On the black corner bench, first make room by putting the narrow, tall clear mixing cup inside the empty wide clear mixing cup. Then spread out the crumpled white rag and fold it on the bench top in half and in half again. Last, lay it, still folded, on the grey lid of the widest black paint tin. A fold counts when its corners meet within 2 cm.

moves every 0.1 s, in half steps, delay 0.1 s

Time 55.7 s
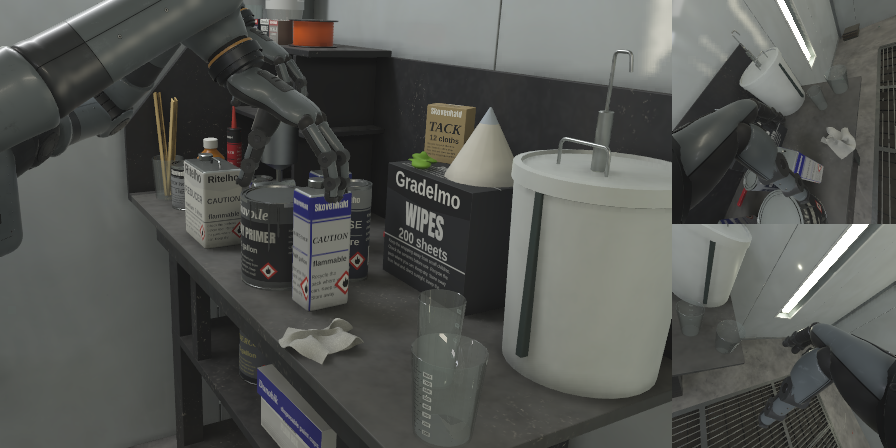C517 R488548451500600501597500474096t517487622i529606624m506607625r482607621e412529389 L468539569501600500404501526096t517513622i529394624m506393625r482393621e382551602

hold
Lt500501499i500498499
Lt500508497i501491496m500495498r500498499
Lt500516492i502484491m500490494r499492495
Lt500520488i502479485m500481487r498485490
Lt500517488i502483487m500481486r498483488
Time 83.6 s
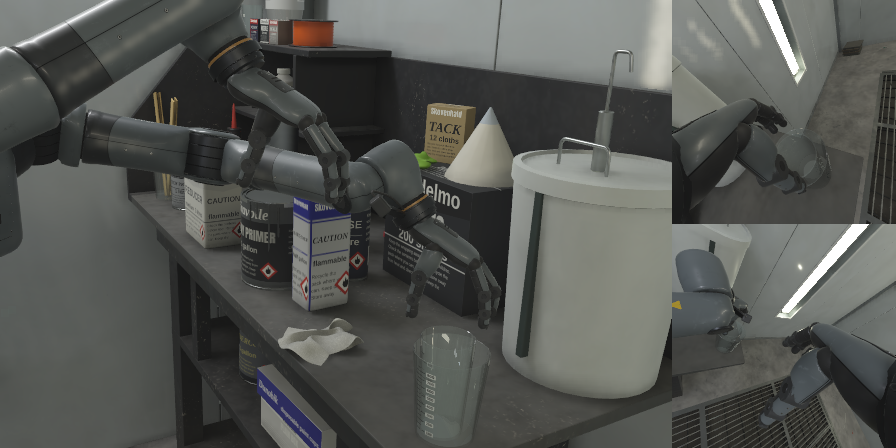C517 R488548450500600501597500474096t517487622i529606623m506607625r482607621e412529389 L543597476498599484402500517084t517503624i528404625m506403624r483403621e448561542

L473494531505466502500
L471498536505464502500
L469498537505464502500
L469500537505464502500
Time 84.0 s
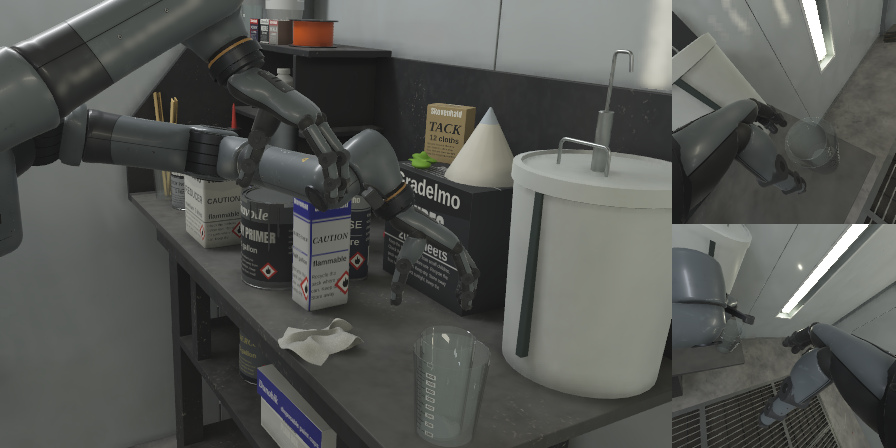C517 R488548450500600501597500474096t517487622i529606624m506607625r482607621e412529389 L537596484500599488400499491083t516503624i528404625m506403624r483403621e446561549

L468500535505466502500
L468500535506466504500e493492519
L469498537506464504500
L469498537506464504500
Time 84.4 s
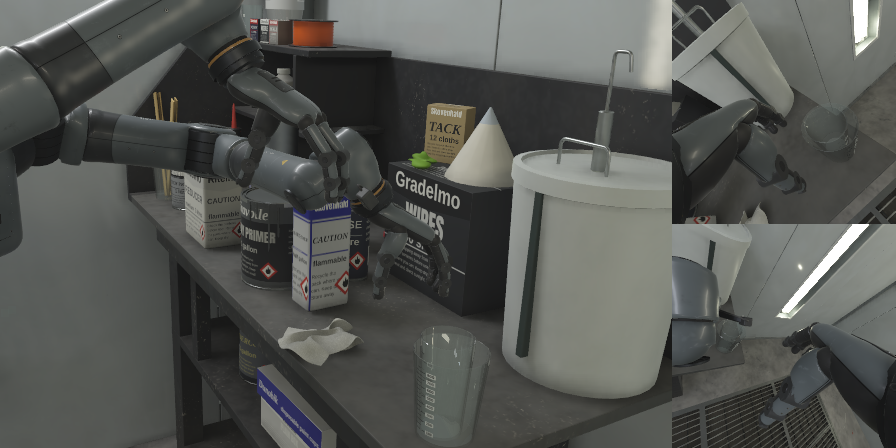C517 R488548450500600501597500474096t517487622i529606624m506607625r482607621e412529389 L531596492502600491406499465083t516503624i528404625m506403624r483403621e445561554

L468502535506464504500
L470502534505464502500
L471504536505464502500
L471506536506464504500
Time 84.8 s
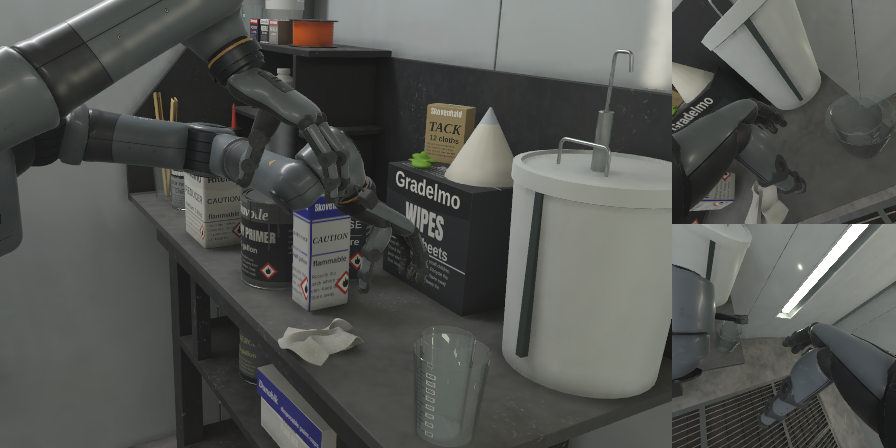C517 R488548450500600501597500474096t517487622i529606624m506607625r482607621e412529389 L524596500503600495419499441083t516503624i528404625m506403624r483403621e444561556

L472508533506464504500
L471510532506466504500
L470514534505466502500e496504506
L471516536504464503500e496494511
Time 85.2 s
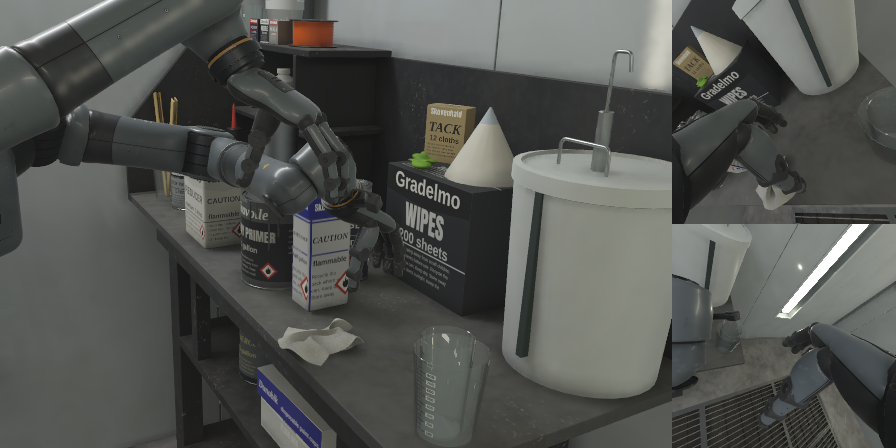C517 R488548450500600501597500474096t517487622i529606623m506607625r482607621e412529389 L518598507502600500437501422083t516503624i528404625m506403624r483403621e443562557

L469518537501464502500e497490512
L467522538501464502500e494490516
L468526540501464502500e492488520
L469528537501464502500e493490517
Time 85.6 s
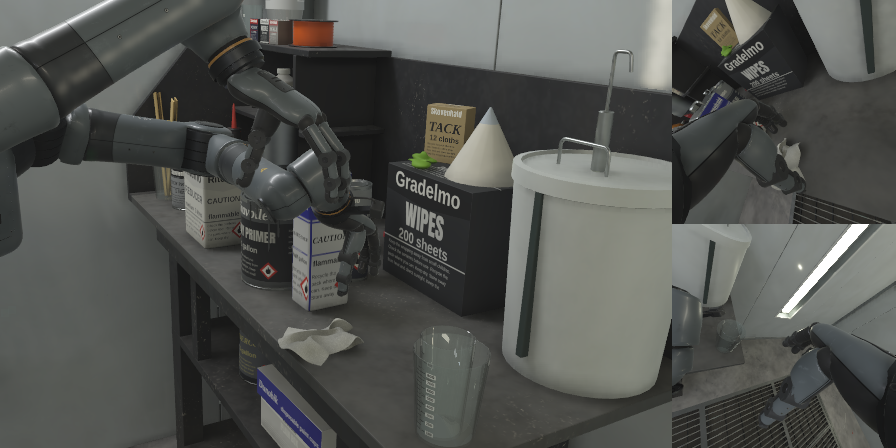C517 R488548450500600501597500474096t517487622i529606624m506607625r482607621e412529389 L511603516501600501461501408083t516503624i528404625m506403624r483403621e441561560

L469530537501464502500e493488517
L469534537501464502500e493486517
L469534537500464500500e493484517
L471534536500464500500e492490515
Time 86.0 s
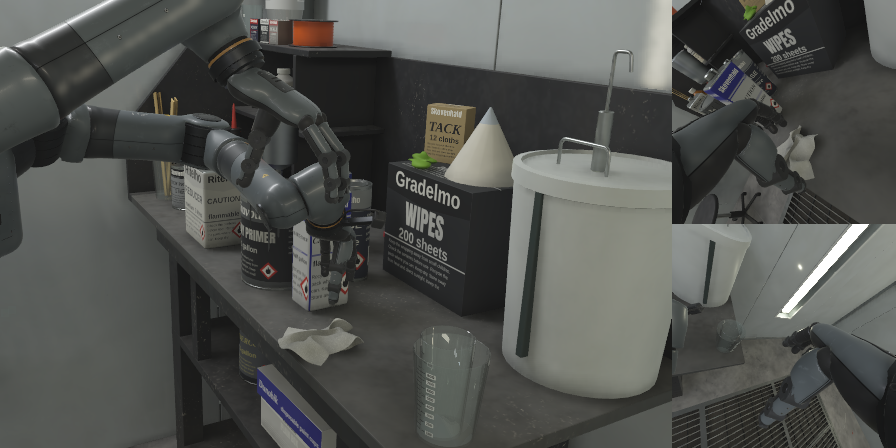C517 R488548450500600501597500474096t517487622i529606624m506607625r482607621e412529389 L504610524500600501488501401083t516503624i528404625m506403624r483403621e440558564

L471534536501464502500e493496512
L471536536501466502500e493498512
L470536534501466502500e490488516
L470534534500464500500e494484512
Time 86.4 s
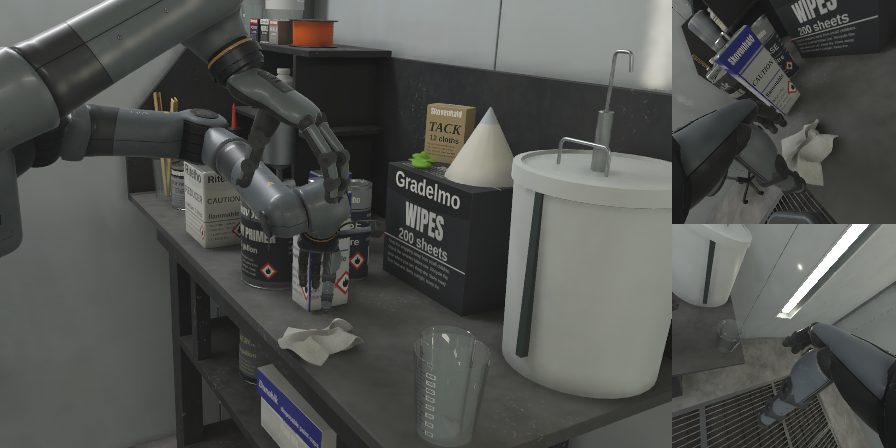C517 R488548450500600501597500474096t517487622i529606624m506607625r482607621e412529389 L498618532500600501514501401083t516503624i528404625m506403624r483403621e438557567

L473530533500468500500e493484512
L476526529500472500500e495484509
L485514516501484502500e499490503
Le502494499
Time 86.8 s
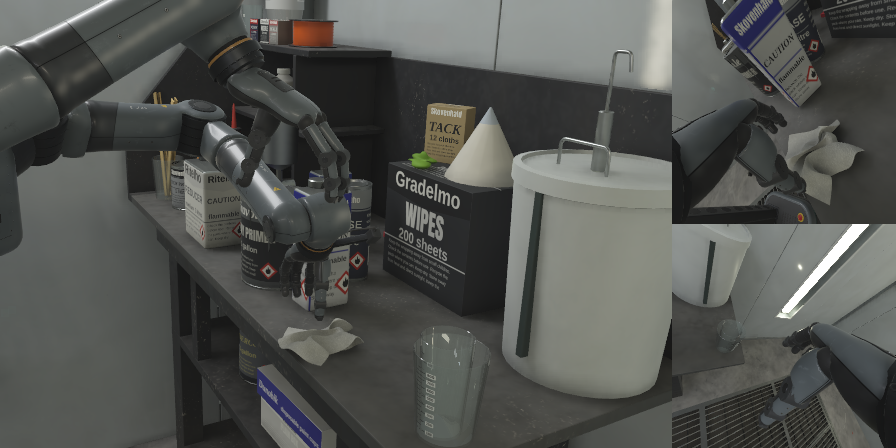C517 R488548450500600501597500474096t517487622i529606624m506607625r482607621e412529389 L492624538500600501536501407083t516503624i528404625m506403624r483403621e436553570

hold
hold
hold
hold
L499500503
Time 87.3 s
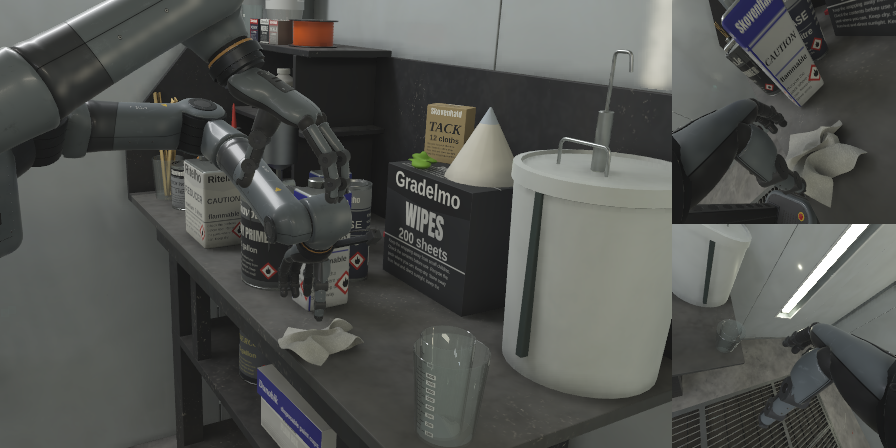C517 R488548450500600501597500474096t517487622i529606624m506607625r482607621e412529389 L492624538499600501537501407083t516503624i528404625m506403624r483403621e437553570

L499500503
hold
hold
L498514501t500499500i500501500r500501500
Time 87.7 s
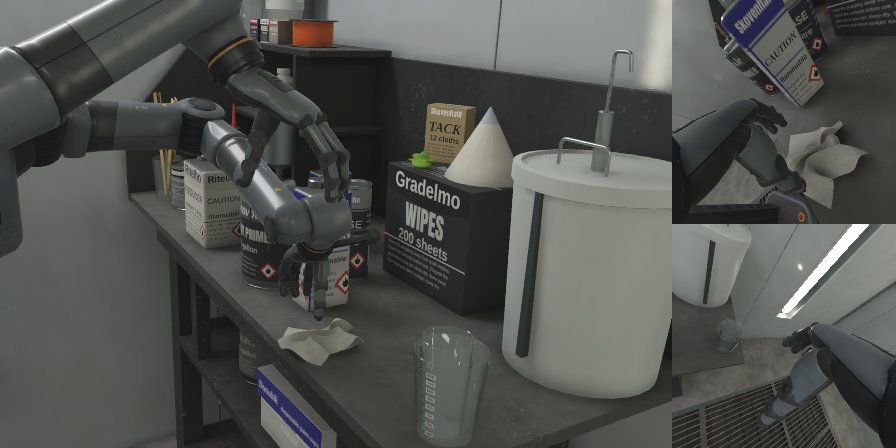C517 R488548450500600501597500474096t517487622i529606624m506607625r482607621e412529389 L492624539499600501537501407083t516503624i528404625m506403624r483403621e436553570

L498530501
L498546501
L498552501499502498500
L498546501
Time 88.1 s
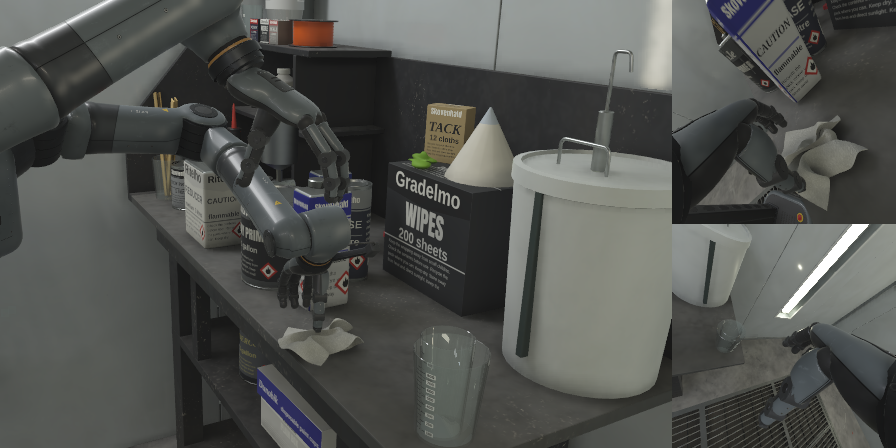C517 R488548450500600501597500474096t517487622i529606624m506607625r482607621e412529389 L492631539499600501537501407082t517502624i528404625m506403624r483404621e437555569

L498534501
L498532501
L498534501
L500530500
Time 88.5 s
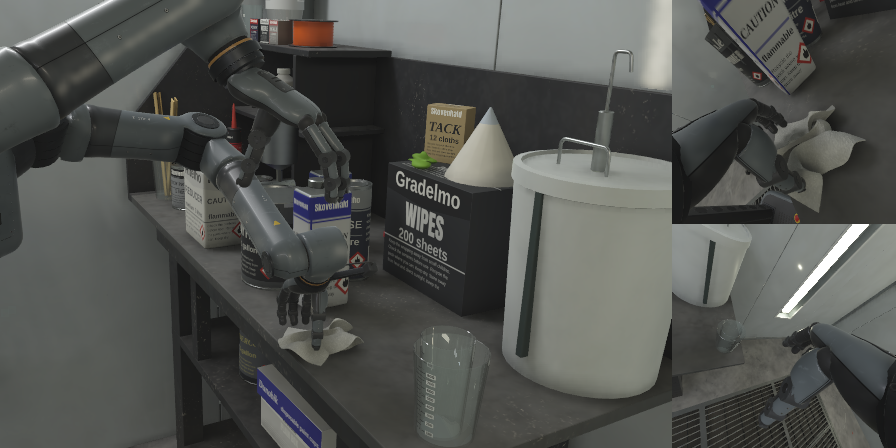C517 R488548450500600501597500474096t517487622i529606624m506607625r482607621e412529389 L492639539500600501536501407082t517502624i528404625m506403624r483404621e437559568

L499526498
L500514500
hold
hold
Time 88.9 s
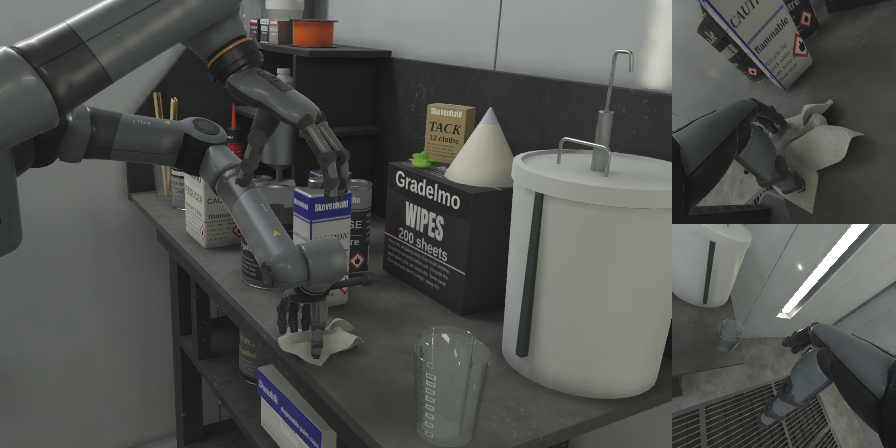C517 R488548450500600501597500474096t517487622i529606624m506607625r482607621e412529389 L492643539500600501536500407082t516502623i528404625m506404624r483404621e437562567

hold
L500510500t501500500
L500516500t501503500i500498500m500498501r500498500
Lt501504500i500497500r500497500
L501516502i500498500r500498500
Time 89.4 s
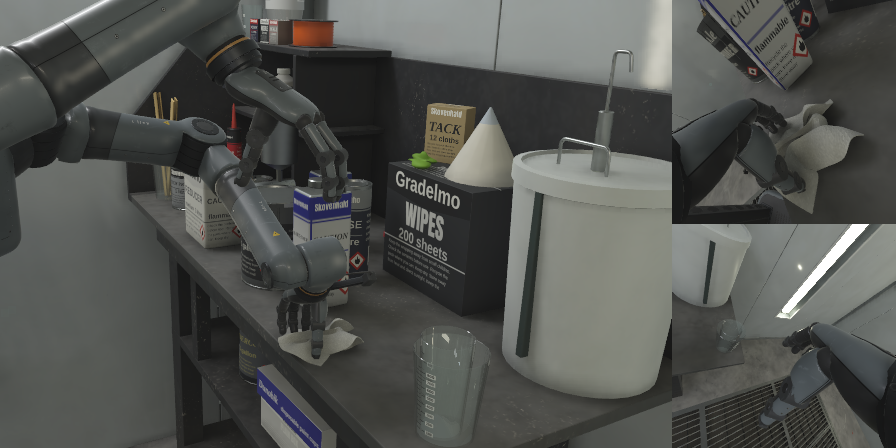C517 R488548450501600501597500474096t517487622i529606623m506607625r482607621e412529389 L492643539501600501536500407083t516503624i528403625m506403624r483403621e437562567

L503516501t501506499i500497500m500494501r500496500
L504516503r500498500
L504516503t502508498i500497500m500490500r500495500
L504516505t502504499i500499500m500493500r500499500
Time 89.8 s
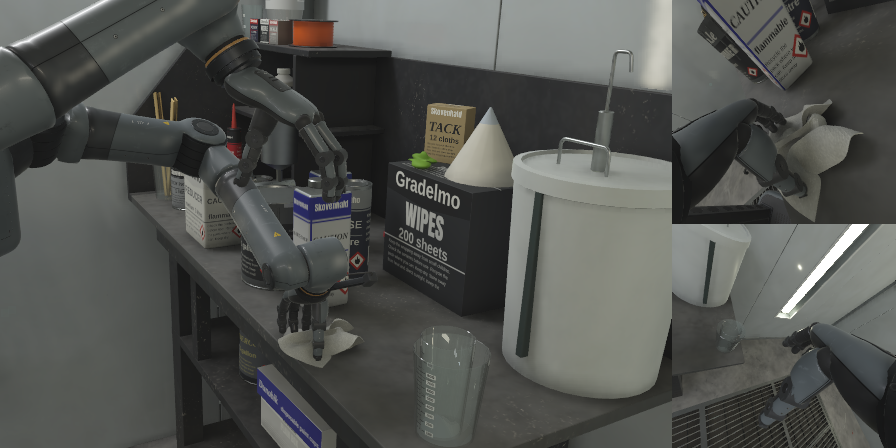C517 R488548450500600501597500474096t517487622i529606624m506607625r482607621e412529389 L492643539500600501536501407092t516508623i529400625m506400625r483400621e437562567

L504516505t502507497i500495499m500490500r500495500
L504516503t501502499i500499500m500496501r500499500
L504516503t502505498i501494498m500491499r499494499
L504516505t501506498i501495497m500492498r499494498
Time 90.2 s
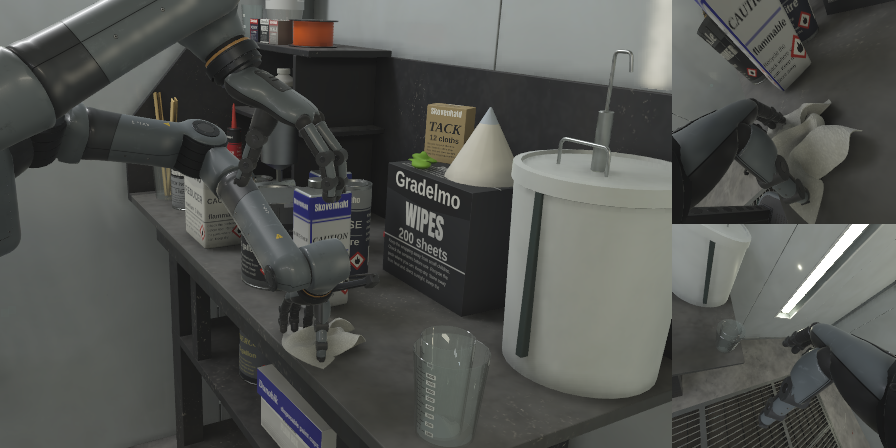C517 R488548450500600501597500474096t517487622i529606624m506607625r482607621e412529389 L493644539500600502536502407096t517514621i529396624m506391624r482396621e438563566

Lt501506498i501493497m500492497r499494497
L502516504t501506498i501495497m500494497r500495497
L504516503t501505497i500496497m500495497r500496498
Lm500497498
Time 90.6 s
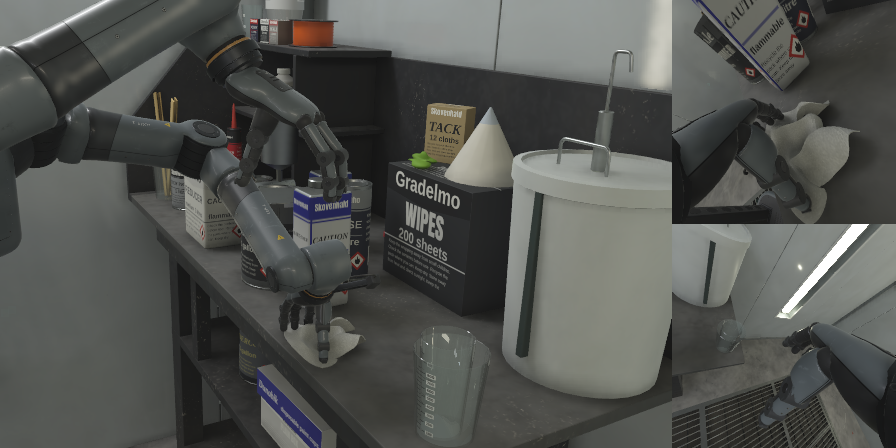C517 R488548450500600501597500474096t517487622i529606624m506607625r482607621e412529389 L494644540500600501536501407096t517522618i530388620m506382621r482388618e438563566

L503514501t502503497i500496497m500496497r500496498
L504514503t502505497i501494496m500495496r499494496
L504516505m500496496
L504516505t502507496i500498499m500498497
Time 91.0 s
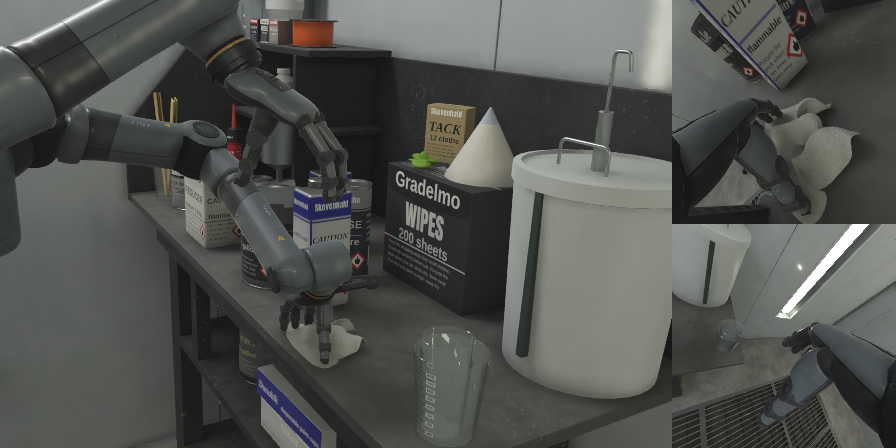C517 R488548450500600501597500474096t517487622i529606624m506607625r482607621e412529389 L494645540501600500536500407096t516523617i530383616m506378617r481383615e438563566

Lm500503501
Lt502503498i500499500m500502501r500502501
Lt500491505i500504502m500505502r500504502
Lt499479510i500510504m500508503
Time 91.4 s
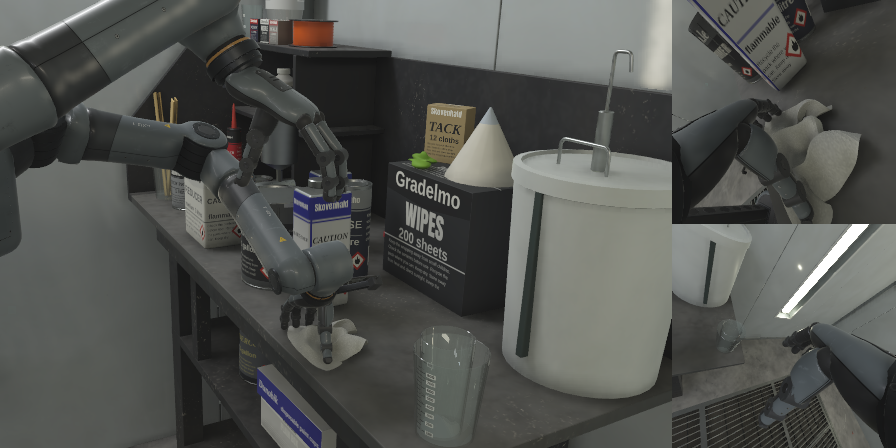C517 R488548450500600501597500474096t517487622i529606623m506607625r482607621e412529389 L495646540501600500536500407096t517529613i531380615m506377615r481382614e438563566

L498512501t500467512i499516506m500511503
Lt500468510r500501501
Li500509503
L496514506t502480505i500504501m500501500
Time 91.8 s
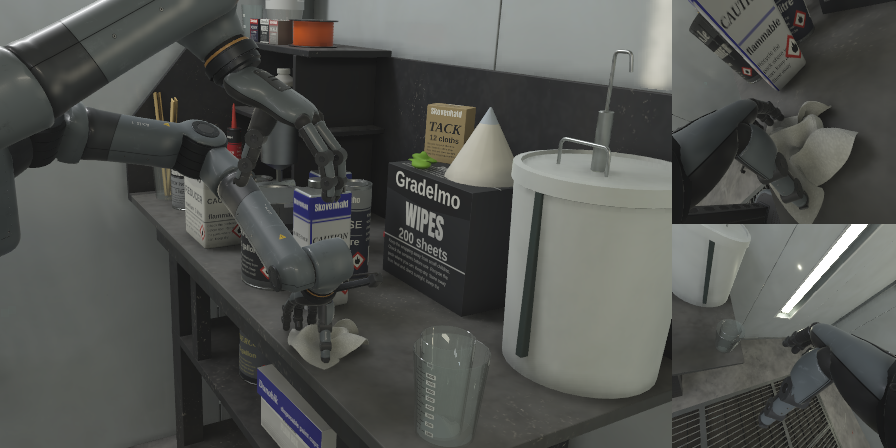C517 R487548450501600501596500474096t517487622i529606624m506607625r482607621e412529389 L495644539502600499536498407096t515515620i529393620m506387618r481385616e438563566

L496502506t502496502i501496498m500496499r500497498
L496486506t502514494i501493499m500498502r500505503
L498472501t502516494m500502505
L501462493504498503500t501508497i500498501m500498501r500502502e504478498
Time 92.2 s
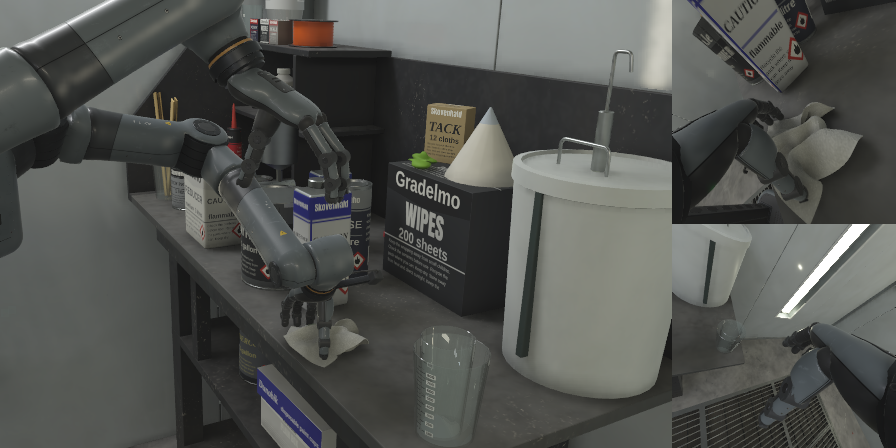C517 R489548451500600501597500474096t517487622i529606623m506607625r482607621e412529389 L495642540500600500536500407096t516516620i530388619m506385619r481386617e437562567

L498464487503496501500t500484505i500501499m500499498
L498474487t500500499i500500501m500501501r500502501
L499488494t500500499i500503502m500504503
Lt500503500i500502502m500503503
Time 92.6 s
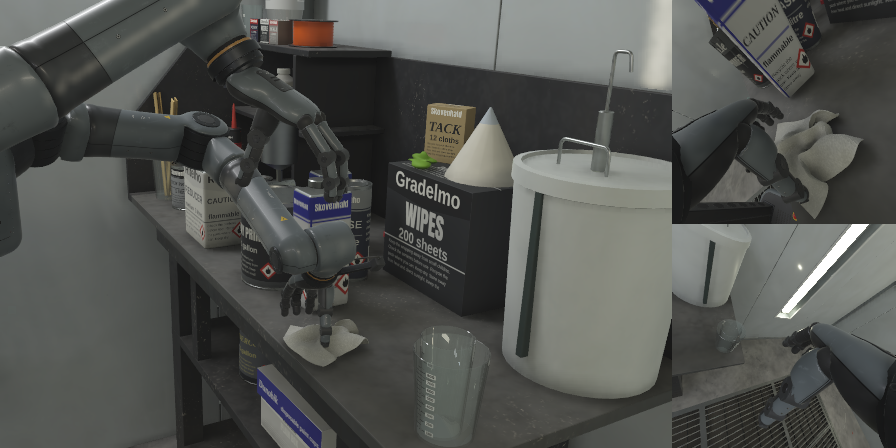C517 R488548450500600501597500474096t517487622i529606624m506607625r482607621e412529389 L494636538500600501538501407096t517515620i530387620m506386620r482388619e438559567

L501500502t500497502i500504502m500501500
Lt500480505i499512504m500506501
L496506500500502500500t500496502i499505503m500505503r500505501
L488518503500506500500t500499501m500504503
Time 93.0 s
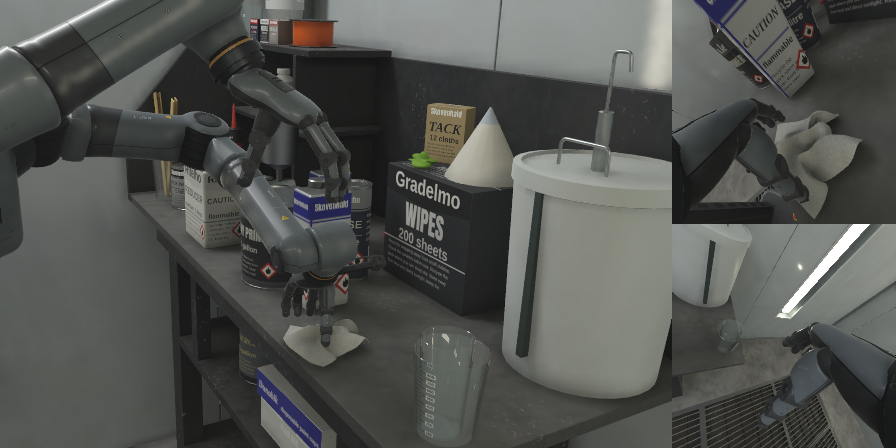C517 R488548451500600501597500474096t517487622i529606623m506607625r482607621e412529389 L495636538500600501538501407096t517508623i529396624m506391622r482390620e438559566

L486524507500508500500i500499500m500503501
Lt500498501i500504502m500502500
L499510503t500490502i499508502m500503500
L500518500t500499500i500501500m500501500
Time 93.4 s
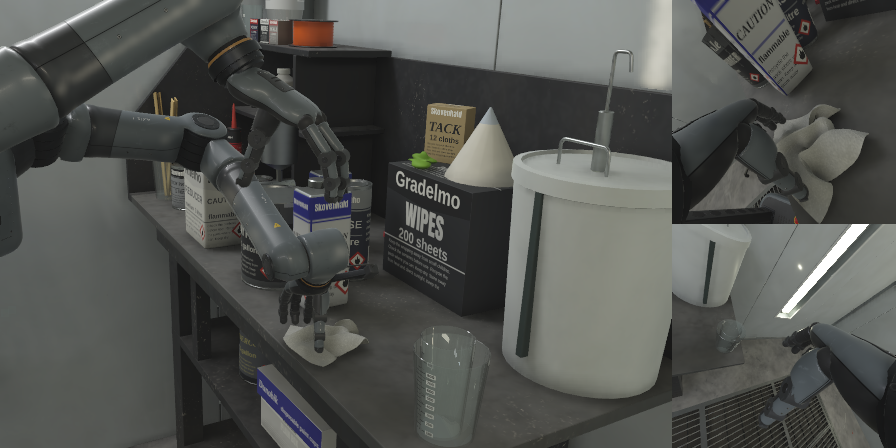C517 R488548450500600501597500474096t517487622i529606624m506607625r482607621e412529389 L493639539500600501534501406096t517510623i529397625m506395624r482395621e437560568

L497526499t500503499i500496499
L497526499
L501520502500508500500
L508514507500522500500i500497499
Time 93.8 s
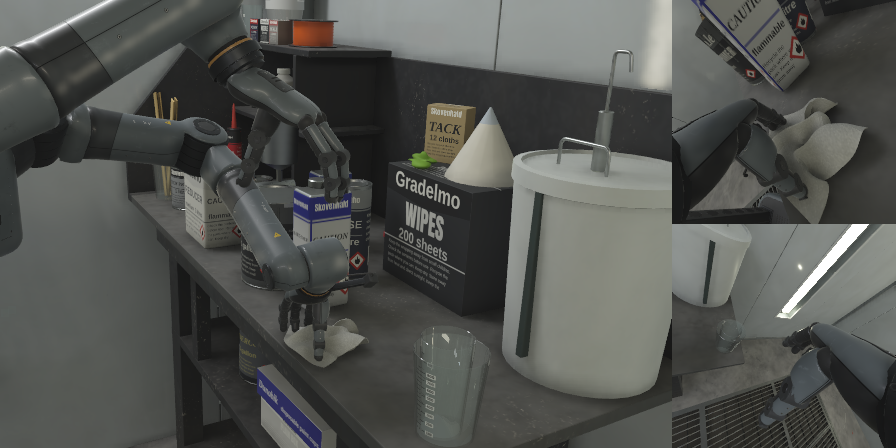C517 R488548450500600501597500474096t517487622i529606624m506607625r482607621e412529389 L493643539500600501533501406096t516510623i529398625m506395624r482395621e437562567

L512514512499534503500t501501500i500497499m500500501
L515514513499538503500t500501500
L515514513500540500500
L515514513500540500500i500501500r500501500
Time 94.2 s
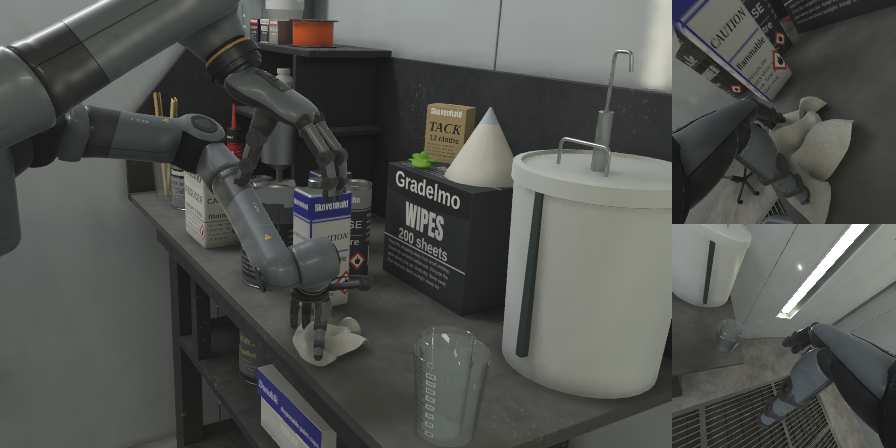C517 R488548450500600501597500474096t517487622i529606624m506607625r482607621e412529389 L495643541500600502510502401096t518514622i529395624m506394624r482395621e436561569

L515514513498540501500t499494502i500503501m500503501r501506500e490488516
L513514514498538501500t500489503i500505502m500504501e487482519
L512514512498538501500m500505500r500505500
L512514512498540501500t500493502m500503501
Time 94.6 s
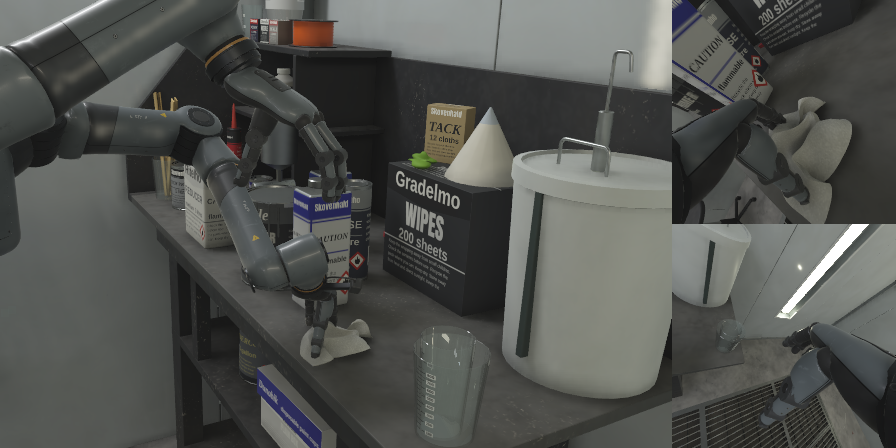C517 R488548450500600501597500474096t517487622i529606624m506607625r482607621e412529389 L498643543501600502482502402096t517512622i529398625m506395624r483400621e434558572

L511516510498540501500i501500500r500500501
L511516508498538501500t500498500i500497499m500499500r500497501
L509516509498540501500t500501500i501495498m500498500r499494500
L511516508498540501500i501495498m500497500r499494500
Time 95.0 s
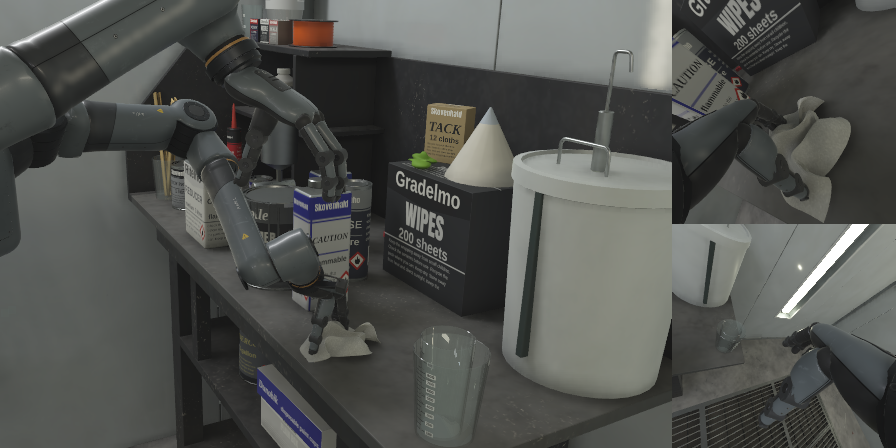C517 R488548450500600501597500474096t517487622i529606624m506607625r482607621e412529389 L501643544501600501455502411096t518511622i529399625m506396624r483399621e431555576

L511516508499540503500t499501500i501495498
L510516506499540503500i501494498m500498501r500497500
L508516503498540501500i501493498m500498501
L505516502496538502500
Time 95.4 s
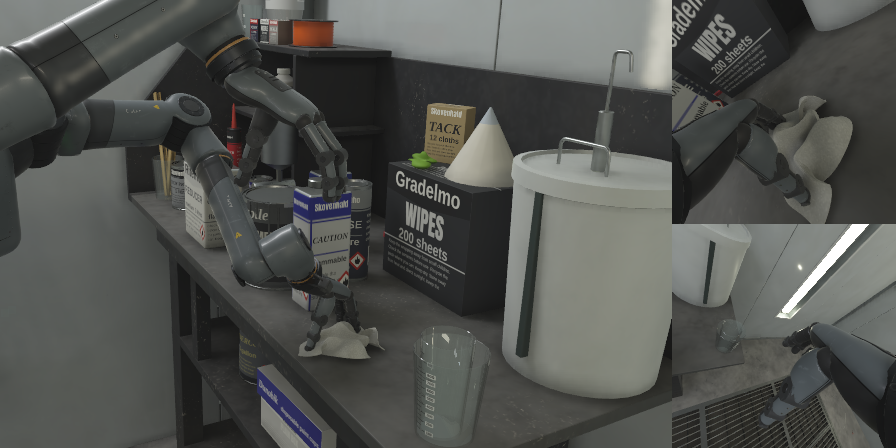C517 R488548450500600501597500474096t517487622i529606624m506607625r482607621e412529389 L504643545502600502431503427096t518515621i529396624m506393624r482393621e427553580

L504516500497538504500i500498499
L504516500497540504500t499497501i500501500
L505516496497540504500t498497501e487488511
L502516495498540501500e489490510
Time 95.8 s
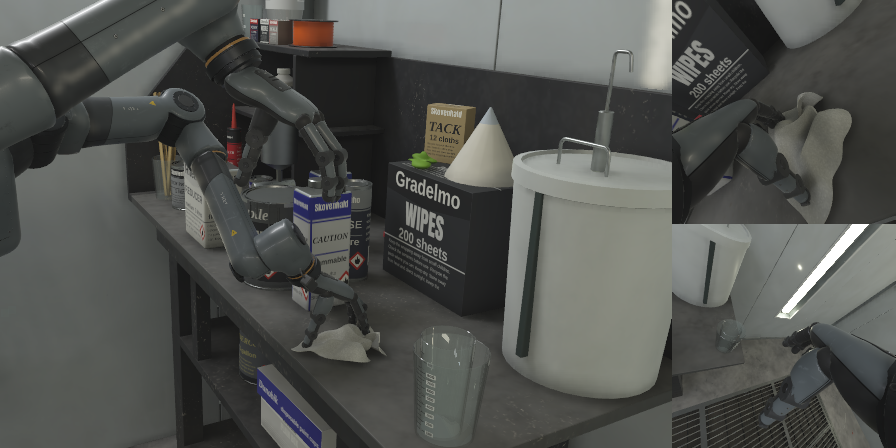C517 R488548450500600501597500474096t517487622i529606624m506607625r482607621e412529389 L505643545502600501414502449096t517515621i529393623m506390624r482393621e424551583

L501516493497540504500r500499499e489494510
L501516493497540504500m500503501e488494508
L500516491498540501500t499497501m500504501
L498516492499540503500m500505501
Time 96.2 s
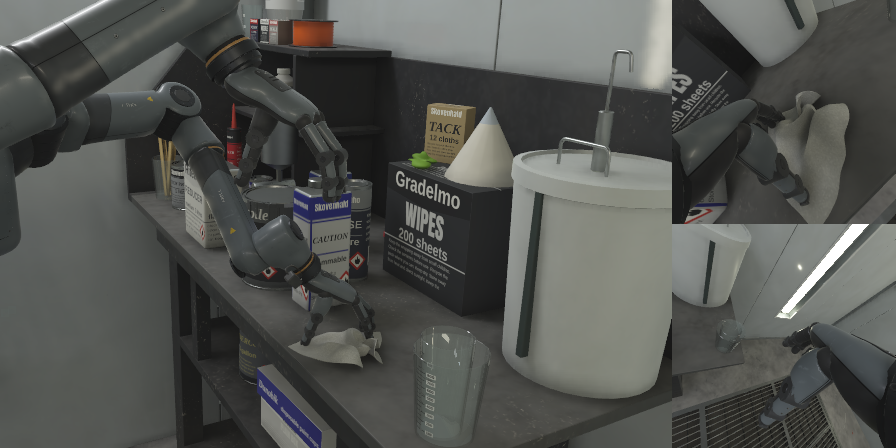C517 R488548450500600501597500474096t517487622i529606624m506607625r482607621e412529389 L506643543503600501403503475096t516514621i529393623m506389624r482392620e422549585

L498516492499540503500i500499500m500504500
L497516484497540504500
L496516478497540504500
L495516476499540503500t500498500m500503501
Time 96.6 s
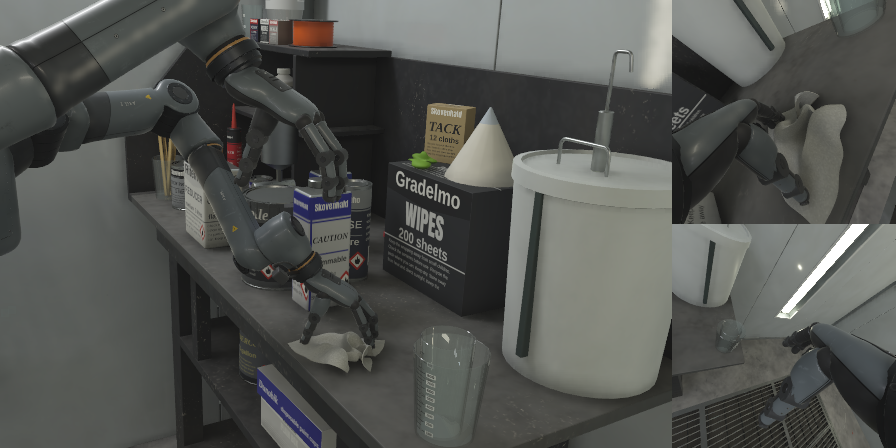C517 R488548450500600501597500474096t517487622i529606624m506607625r482607621e412529389 L506643540502600500400502504096t516514622i529392623m506391623r482392620e420547586

L495516476499540503500t501499500m500502501r500499500
L495516476499540503500
L494516474499540503500t501499500
L492516473499538503500t502499500
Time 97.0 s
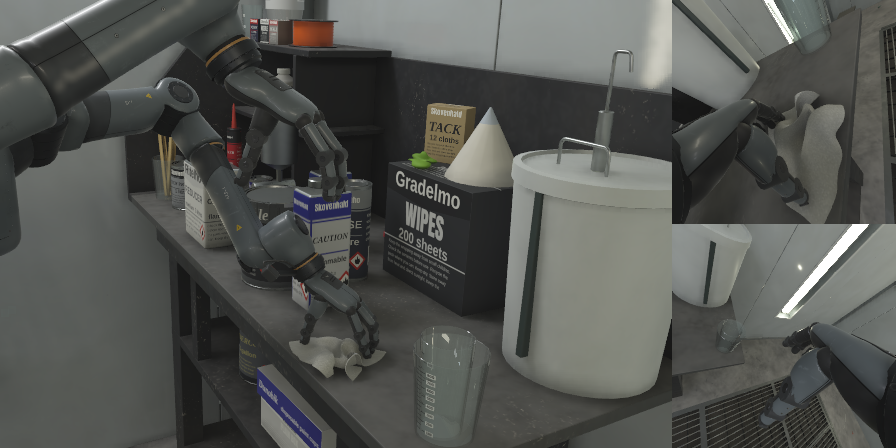C517 R488548451500600501597500474096t517487622i529606624m506607625r482607621e412529389 L505643535503600500405503532096t516515621i529392623m506391623r482391620e421546586

L492516473499538503500i500499499m500502501
L490516474500540504500
R504502500 L488516475500540504500t502499500
L488516475500538504500t502499500m500502502
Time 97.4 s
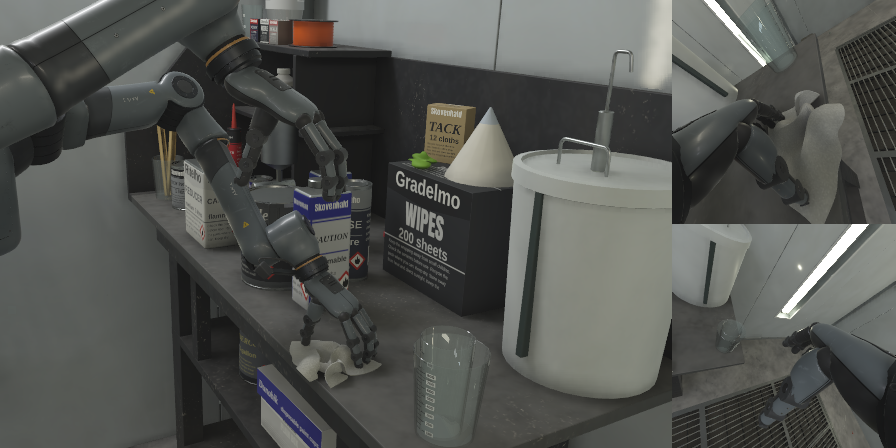C517 R488548450501600501597500474096t517487622i529606623m506607625r482607621e412529389 L504643529503600499418503558096t516515620i529392622m506391623r482391620e424543584

L486516476500538504500t502500500i500499500m500501502r500499499
L485516478502538504500e544464448
L486514480502538504500e538478453
L485514478502538504500m500503501e532490460
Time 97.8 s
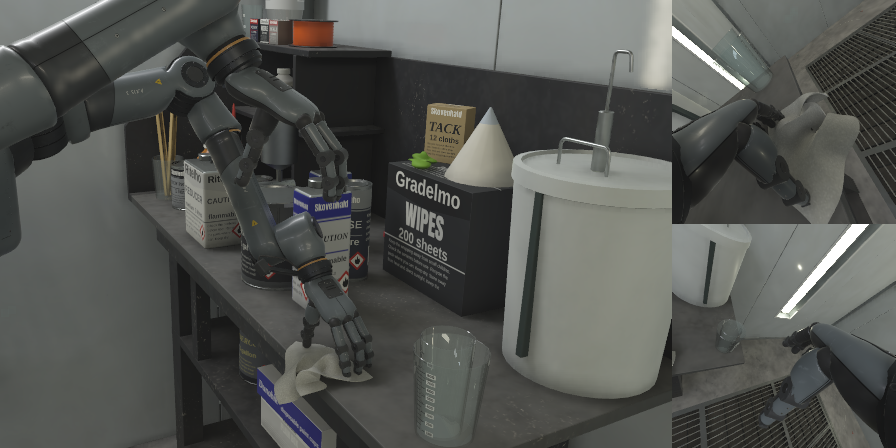C517 R488548450500600501597500474096t517487622i529606624m506607625r482607621e412529389 L501644524503600498437503578096t518516620i529391622m506388623r482390619e431535575

L496516487502532504500t501500500m500503500r500499500e527500467
L514514502502522504500e526508470
R504502498 L530514517502516504500t499499500e525518473
L545516525502510504500e522528476
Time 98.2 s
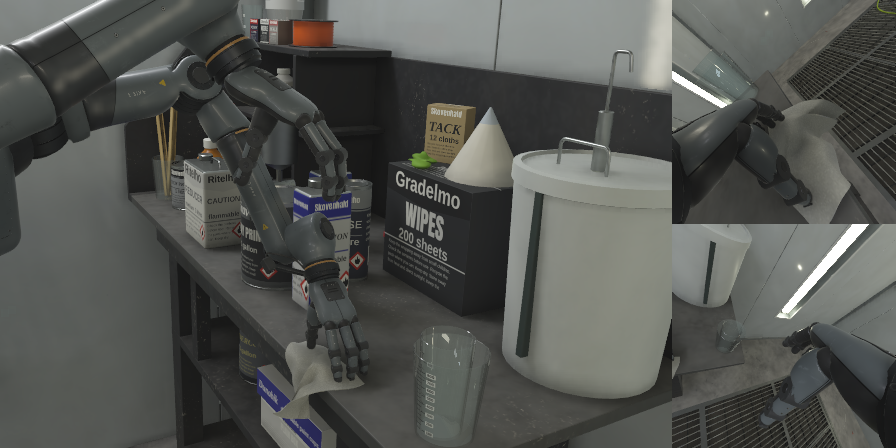C517 R487548450501600501597500474096t517487622i529606624m506607625r482607621e412529389 L502644522502600498454503589096t520517620i529391622m506390623r482389619e436534569

L550516530502506504500t497500500i500499499e519534480
L550514530e516532482
L548514530t497500500m500503501e516538483
L549516532t497499500e513542485
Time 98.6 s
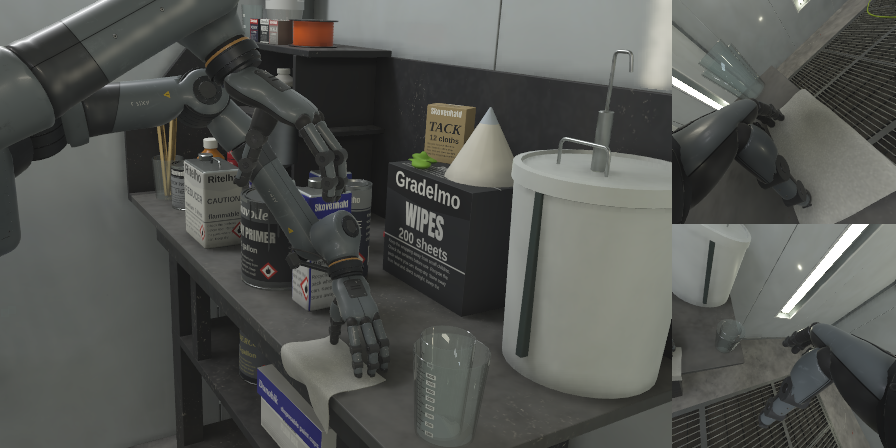C517 R488548450501600501597500474096t517487622i529606624m506607625r482607621e412529389 L512644527501600498458503591096t518517620i529390621m506388622r482389619e439539565

L545514529503500501500t497500500r500499499e511542486
Re500502500 L541514525e510544484
L530514521e508538489
L517516516
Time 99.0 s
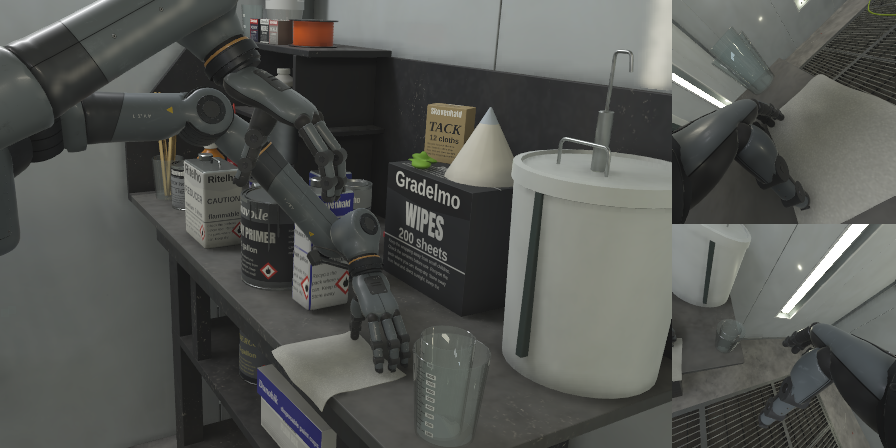C517 R487548450501600501597500474096t517487622i529606624m506607625r482607621e412529389 L521644531501600498459502591096t516518619i530390621m506388622r482388618e442547563

hold
Lt500498500m500504501
hold
hold
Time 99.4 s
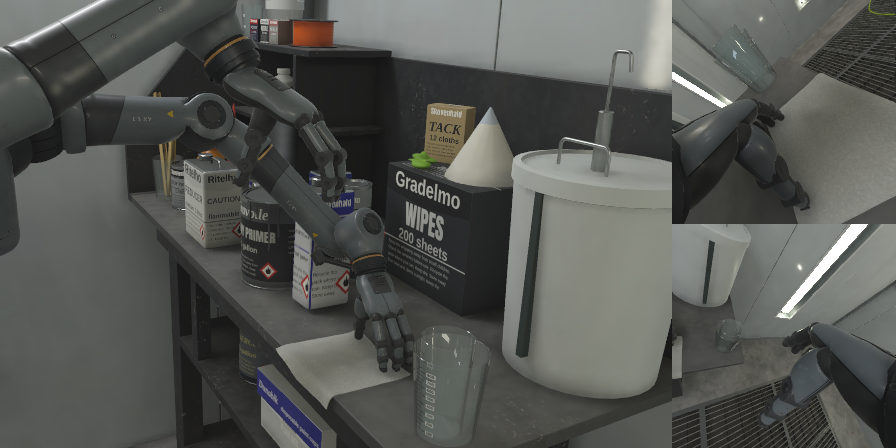C517 R487548450501600501597500474096t517487622i529606624m506607625r482607621e412529389 L522644532502600498459503591096t516518619i530390621m506387622r482388618e442549562

L502514508t501498501
Lm500505502
hold
L503514507501496502500m500506502
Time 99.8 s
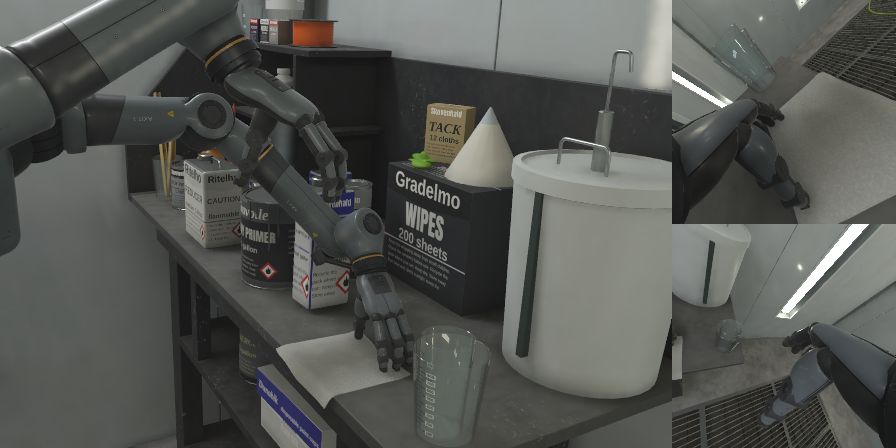C517 R488548450500600501597500474096t517487622i529606624m506607625r482607621e412529389 L522644532501600498459503591096t516518619i530390621m506387622r482388618e442549562

L508514507501492502500
L507502505504492503500t501498501
L504480505e493488514
L501460502501498502500t501495503i500504503m500505503r500504503e486476522
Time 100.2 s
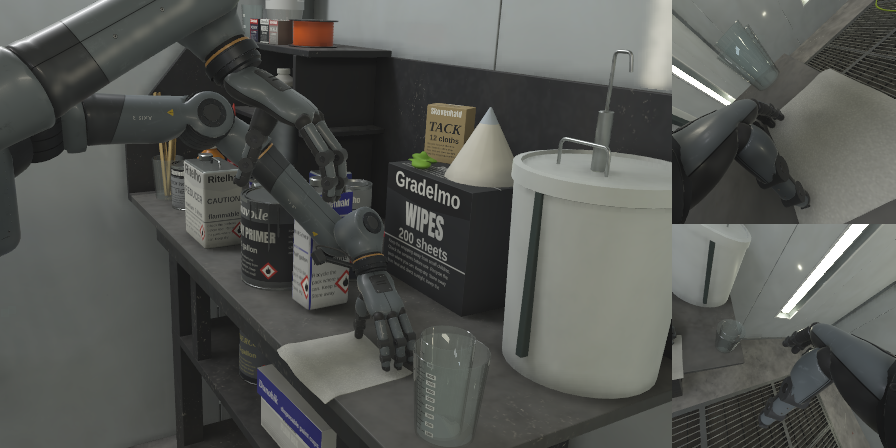C517 R488548450500600501597500474096t517487622i529606624m506607625r482607621e412529389 L522643532501600499456501590096t517517620i530390621m506391623r482388618e442549562

L495448498t500487503i500508502m500502500r501507503e482470526
L489452492499490498500t500499501i500501501m500500501r500502501e480466527
L488470493498476496500t500496501i500502500m500503500r500504501e473474535
R498500501 L486486493497468495500i500503502m500504501r500505500
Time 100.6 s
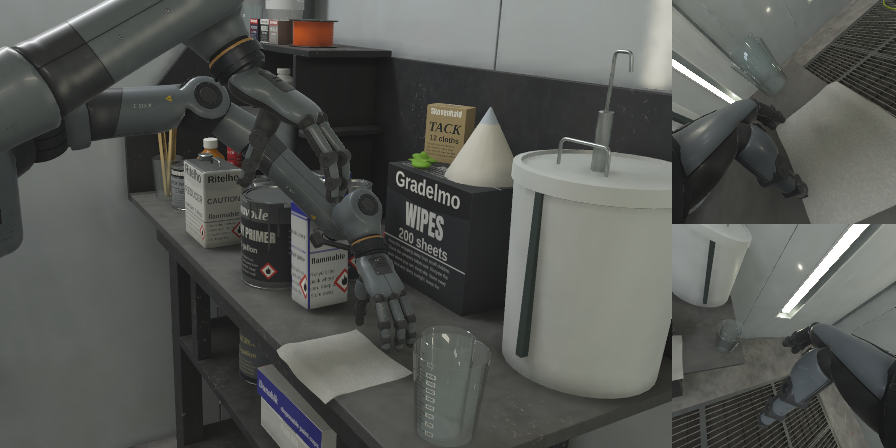C517 R488548450500600501597500474096t517487622i529606624m506607625r482607621e412529389 L521634532501600499450502587096t517511622i529393623m506393624r482393621e438543568

L487492495497464495500t500502500i500501501m500499500r500500501
L488494493497464495500r500498500
L485496492499464494500
L481494489499466494500
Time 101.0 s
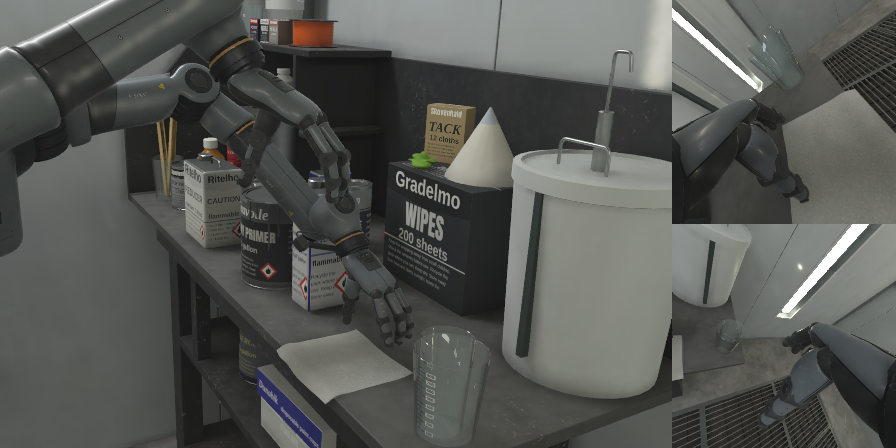C517 R489548450500600501597500474096t517487622i529606623m506607625r482607621e412529389 L519632530506600498429505571096t517513622i529395624m506394624r482393621e432538575

L481494487497466493500
L481496489497464495500
L481498489499464494500
L483496488499466494500
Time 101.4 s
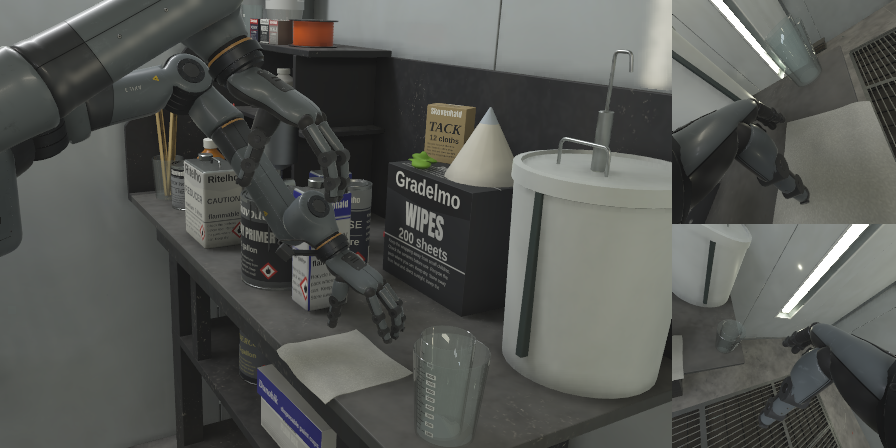C517 R488548450500600501597500474096t517487622i529606624m506607625r482607621e412529389 L515631528511599499413510549096t517513622i529395624m506393624r482393621e428534578

L484498490499466494500e491500509
L484496490499464494500e495508507
L481498489500464496500e496508506
L483496488499466494500e504506498
